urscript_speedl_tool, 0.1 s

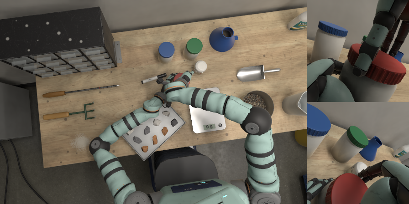R 146 936 195, -1 100 0, 68 0 73, 81, tips 13 -11 103, 18 89 104, 3 89 106. L 146 1000 191, 90 39 18, 20 0 -98, 72, tips 13 -2 104, 17 -89 104, 4 -84 105. Camera 1047, 1 99 10, 100 -1 0

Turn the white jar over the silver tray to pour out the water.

speedl(in_tool([0.009, -0.006, -0.005, -0.02, -0.01, 0.98]), a=5) # right
rq_move(0) # right
set_thumb([-0.001, 0.028, 0.010]) # right
set_index([0.000, -0.029, 0.009]) # right
set_middle([0.000, -0.022, 0.000]) # right
speedl(in_tool([0.000, 0.000, 0.000, 0.00, 0.00, 0.00]), a=5) # left
rq_move(75) # left
set_thumb([0.000, 0.000, 0.000]) # left
set_index([0.000, 0.000, 0.000]) # left
set_middle([0.000, 0.000, 0.000]) # left
